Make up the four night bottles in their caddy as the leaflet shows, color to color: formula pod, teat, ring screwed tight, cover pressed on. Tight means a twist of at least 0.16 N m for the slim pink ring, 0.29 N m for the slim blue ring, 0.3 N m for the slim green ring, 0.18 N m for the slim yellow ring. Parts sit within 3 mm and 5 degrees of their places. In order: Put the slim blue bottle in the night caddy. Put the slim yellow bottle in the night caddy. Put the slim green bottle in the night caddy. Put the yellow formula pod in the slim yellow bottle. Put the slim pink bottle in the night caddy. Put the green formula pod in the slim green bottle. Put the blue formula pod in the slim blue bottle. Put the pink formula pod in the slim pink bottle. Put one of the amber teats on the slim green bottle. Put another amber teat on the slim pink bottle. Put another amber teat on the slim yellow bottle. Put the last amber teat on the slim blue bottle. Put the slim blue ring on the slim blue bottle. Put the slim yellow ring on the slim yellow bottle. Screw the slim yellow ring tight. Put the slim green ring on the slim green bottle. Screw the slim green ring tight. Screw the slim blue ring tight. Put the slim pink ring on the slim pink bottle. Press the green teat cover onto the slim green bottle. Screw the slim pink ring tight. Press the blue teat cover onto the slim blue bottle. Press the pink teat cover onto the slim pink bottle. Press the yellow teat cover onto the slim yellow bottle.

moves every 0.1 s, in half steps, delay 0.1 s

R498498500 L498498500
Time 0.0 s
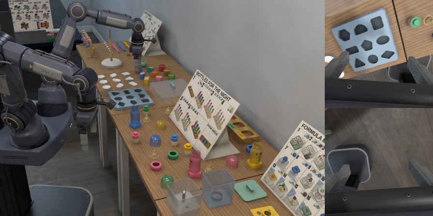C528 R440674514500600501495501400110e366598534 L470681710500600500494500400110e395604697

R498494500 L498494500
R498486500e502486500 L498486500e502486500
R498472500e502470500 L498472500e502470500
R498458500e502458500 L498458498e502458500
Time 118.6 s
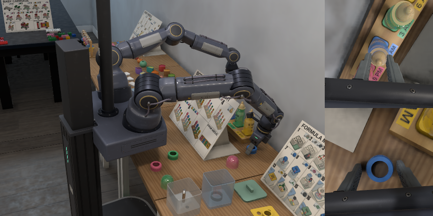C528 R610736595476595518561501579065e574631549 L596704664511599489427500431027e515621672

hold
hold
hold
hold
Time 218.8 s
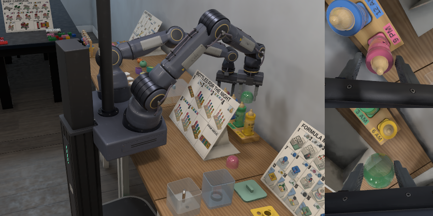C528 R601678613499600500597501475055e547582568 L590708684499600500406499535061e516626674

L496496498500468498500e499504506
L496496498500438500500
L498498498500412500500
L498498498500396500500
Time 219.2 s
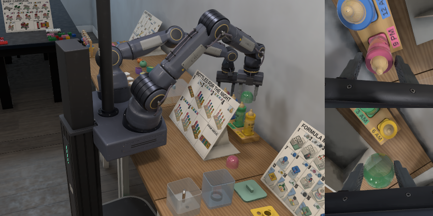C528 R600678613499600500597501475055e547582568 L590708684500600500400500506060e515626674

L496498498500388500500
L496498498500390500500
L498498498500390500500
L498498498500390500500
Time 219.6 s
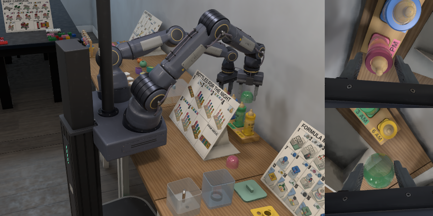C528 R600678613499600500597501475055e547582568 L590708684500600500427500432060e516624672

L498498498500388500500
L496498498500390500500
L498498500500388500500
L498498500500388500500
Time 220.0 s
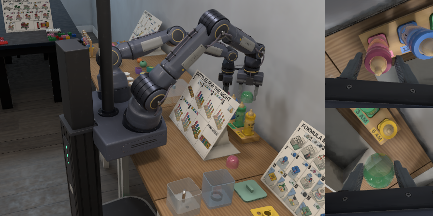C528 R600678613499600500597501475055e547582568 L590708684500600500500500400060e517623670

L498498500500388500500
L498498500500390500500
L498498498500388500500
L496498498500390500500
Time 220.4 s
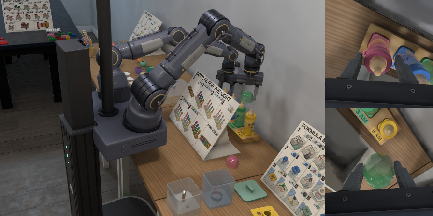C528 R600678613499600500597501475055e547582568 L590708684500600500573500432060e517623668

L496498498502390500500
L496498500500386500500
L498498498500388500500
L498498500500390500500
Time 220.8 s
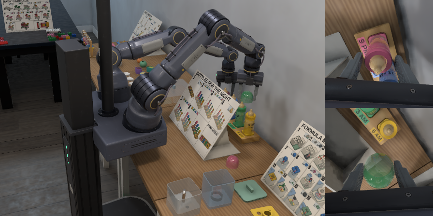C528 R600678613499600500597501475055e547582568 L590708684500600500600500507060e518622665

L496498498500402500500
L496500498500420500500
L498498498502454500500
hold
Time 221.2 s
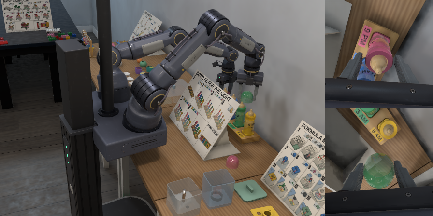C528 R600678613499600500597501475055e547582568 L590708683499600500575501566060e519622663

L496498500500498498500
L496500500500500498485
hold
hold
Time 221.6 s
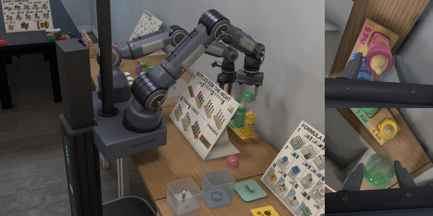C528 R600678613499600500597501475055e547582568 L590708683500600500573500568060e519621663

hold
hold
hold
L496498500500506500500
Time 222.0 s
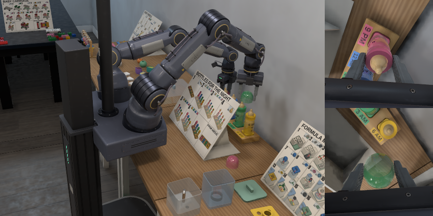C528 R600678613499600500597501475055e547582568 L590708683500600500573500568049e519621663

L496498500500532500500
L498498500500562500500
L498498500500590500500
L498498500500604500500
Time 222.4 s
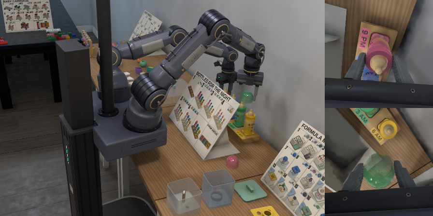C528 R600678613499600500597501475055e547582568 L590708683500600500590500543049e519621664

L498498500500612500500
L498498500500612500500
L498498500500612498500
L500498500500612498500
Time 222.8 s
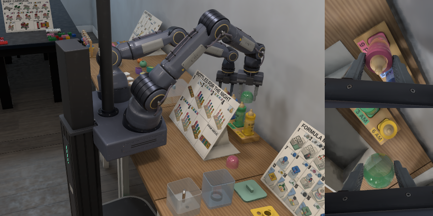C528 R600678613499600500597501475055e547582568 L590708684499600500593501464049e518623666

L502498498500610498500
L502500498500610498500
L500500498500612498500
L500500496500612498500
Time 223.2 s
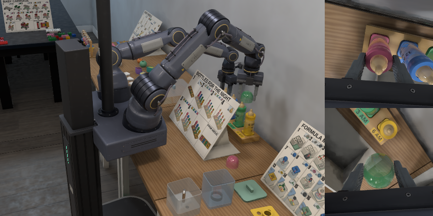C528 R600678613499600500597501475055e547582568 L590708684499600500538501408049e518624668

L500500496498612498500
L498502498498610498500
L498502498498610498500
L498502496500612498500
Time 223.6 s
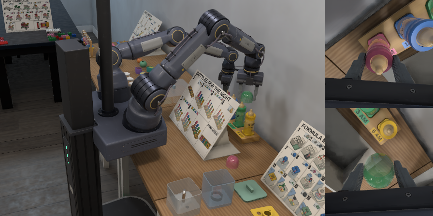C528 R600678613499600500597501475055e547582568 L590708684500600500459500409049e517624670

L498502496500612500500
L498502498500612500500
L498502498498612500500
L498502498498610498500
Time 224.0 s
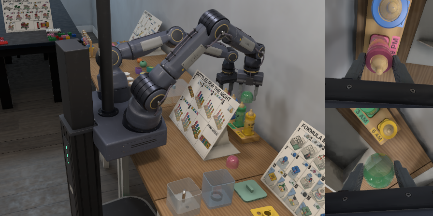C528 R600678613499600500597501475055e547582568 L590708684499600500405499468049e516625672

L498502500500600498500
L498500500500584498507
L498500500500550500500
L498500500500520500500
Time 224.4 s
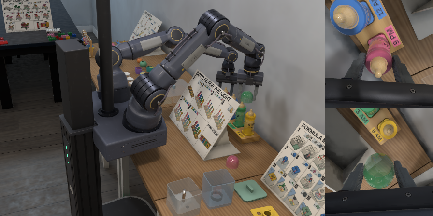C528 R600678613499600500597501475055e547582568 L590709684500600499405500531049e516626674

hold
hold
hold
hold
L498500500502502498514
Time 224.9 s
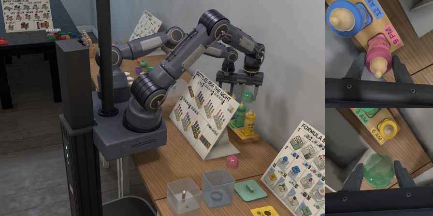C528 R600678613499600500597501475055e547582568 L590709684499600500406500534049e516626674

hold
hold
hold
L498492498
L496484500
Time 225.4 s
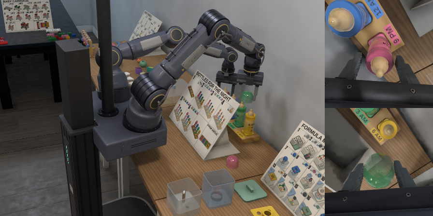C528 R600678613499600500597501475055e547582568 L590709684500600500406500535063e516626674

L496470500
L496456498
L496436496
L492418497
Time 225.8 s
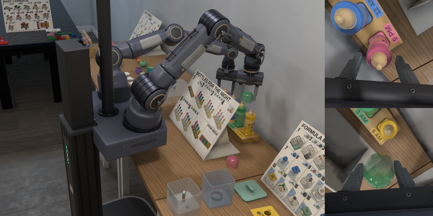C528 R600678613499600500597501475055e547582568 L590703684500600500406500535063e515622674

L487408491e484454504
L480406486
R499502508500502500500 L467410477
R498508522500504500500 L452414465
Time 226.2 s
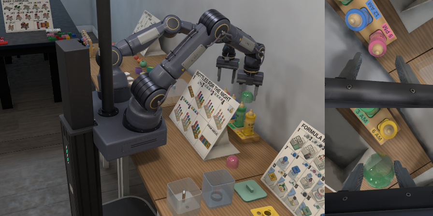C528 R600678613499600500597501475055e547582568 L588685683500600500406500535063e510611675

R503518542500506500500 L437422455
R507528562500508498500 L426428446
R510538575500512500500 L419430441
R511538581502514500500 L421434442
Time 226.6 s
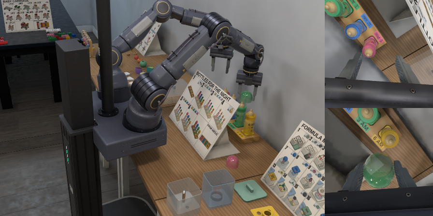C528 R602682621499600500596501471055e550587575 L576668674501600501406501535063e498592675

R509536578502512498500 L423438442498500502500
R506532570500510498500 L421442442
R504526556500508500500 L419444443
R505518542502506500500 L419442445
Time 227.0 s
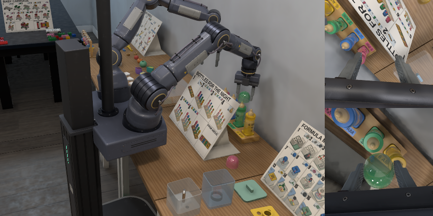C528 R604690637499600500593501462055e553599588 L560655662501600500406500535063e484578673

R503510526 L417440443
L415440443
L417464445
L426508448
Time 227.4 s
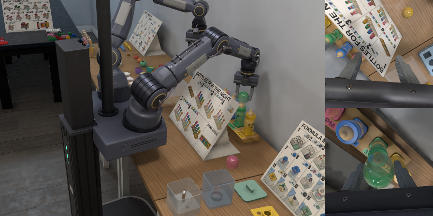C528 R605693644499600500592501460055e553604592 L542643650501600500406500535063e468568670

L443550458
L458580470
L474594483
L485600488
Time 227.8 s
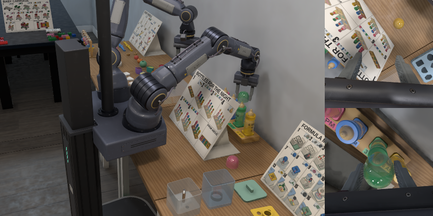C528 R605692644499600501592501460055e553604592 L530651642500600500406500535063e461565669

L493592493
L494592497
L494592501
L498592500
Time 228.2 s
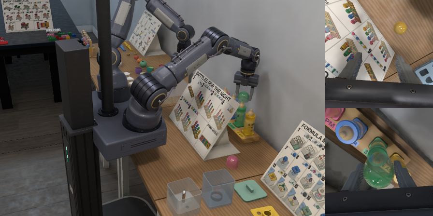C528 R605692644499600501592501460055e553604592 L528672640499600500406500535063e471569670

L500594498
L497590494
L497576494
L500558498
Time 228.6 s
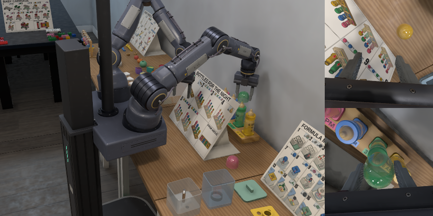C528 R605692644499600501592501460055e553604592 L528692640499600500406500535063e484576669

L500534502
L498514502
L498502500
hold
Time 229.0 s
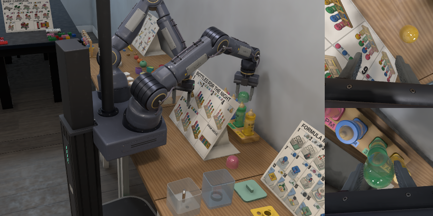C528 R605692644499600501592501460055e553604592 L528701640500600500406500535063e490580668

hold
hold
hold
L500498500
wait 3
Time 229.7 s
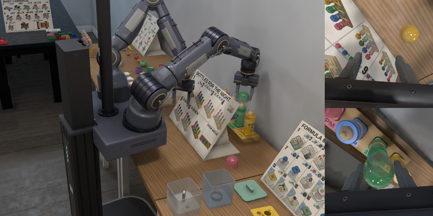C528 R605692644499600501592501460055e553604592 L528701640500600500406500535063e490580668

R496520502 L486506479494510503500
R495540507 L471516459487520506500
R495548507 L453528439477532511500
R496542504 L440534426471542515510
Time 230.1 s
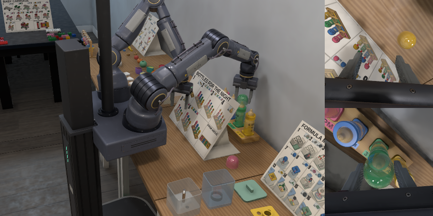C528 R604698645499600500592501460055e554606593 L524703635497600493410500544063e491581669

R498534500 L433536419472546519500
R500526498 L432534417472544521500
R498520498 L437536424474542523500
R496518498 L447538437480536520500
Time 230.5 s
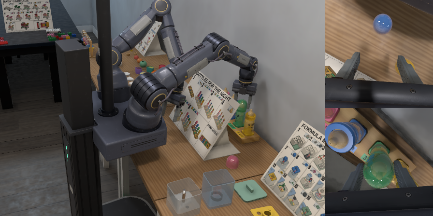C528 R605704645499600500592501460055e555611595 L510711618477595478429500571073e499593675

R496518500 L463536458488524515500
L479532476493512509500
R496518498 L493518493
L498506498
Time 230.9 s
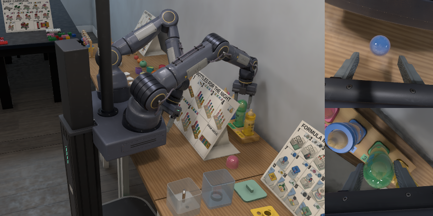C528 R605705645500600501592500460055e555611595 L504718610464590475441500581073e508607675

R496518498500502500500
hold
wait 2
R496518498500500500490 L500498500500502500500
R494514499 L496506498
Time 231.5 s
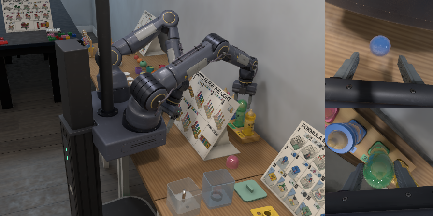C528 R605705645500600501591500459055e555611595 L504719610465590474441500581073e509607675

R494508499 L487520495
R494500501 L479534490
R494494499 L474546487
R496490498 L474548487
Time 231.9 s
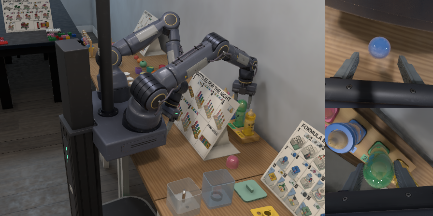C528 R605704645500600501591500459055e555611595 L502723609464590475442500581073e511610673

L479546488
R496494500500500502500 L483540488
L487530489
L491518493
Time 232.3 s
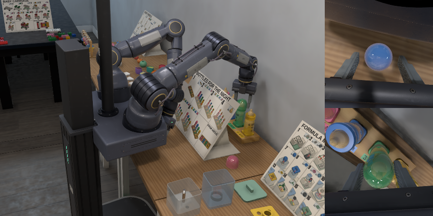C528 R604704645500600501591500459055e555610595 L497732606464590475442500581073e516616667

L496508496
hold
hold
L498500500500500500474
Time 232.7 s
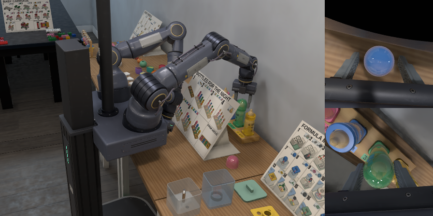C528 R604703645500600500591500459055e555610595 L497735606464590475442500581073e517618665

hold
hold
hold
hold
hold
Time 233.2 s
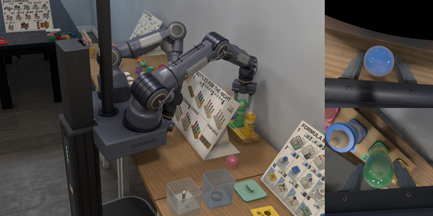C528 R604703645500600500591500459055e555610595 L496735606464590475442500581056e517618665

L498494500
L496488500
L498470500
L500448498
L498440500
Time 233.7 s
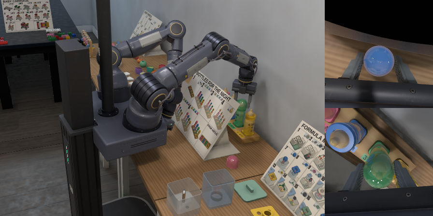C528 R604703645500600500591500459055e555610595 L496732606464590475442500581056e516616666

L496448500
L496464502
hold
hold
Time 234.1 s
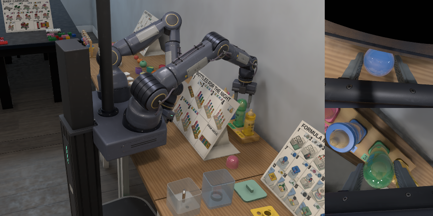C528 R604703645500600500591500459055e555610595 L496722606465590475442500581056e512608669

L498500498
hold
R496500498 L502490502
R496506498 L507474507500498500500
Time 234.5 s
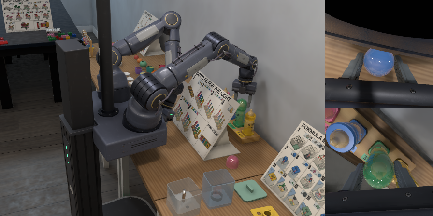C528 R604703645500600500591500459055e555610595 L496721606464590475442500581056e511608669

R496508498500500502514 L518456520500496500500
L534442536500494500500
L550436549500492500500
L560432554500490500500
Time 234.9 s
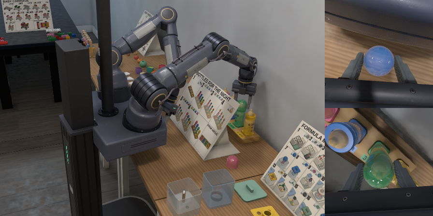C528 R604704645500600500591500460055e555610595 L501713610465590474440500580056e505602676

L564432555500490500500
R500498498 L560434554500490500500
L560434556500490500500
L563434557500490500500
